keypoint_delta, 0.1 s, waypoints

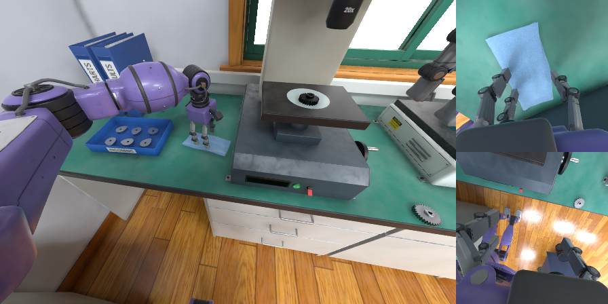R 322 106 160, 0 100 0, 99 0 -16, 128. L -92 444 500, 3 100 6, 41 -7 91, 82. Camera 481, 0 74 67, 100 0 0

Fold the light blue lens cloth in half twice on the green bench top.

R500500499 L499474499518500488482499509
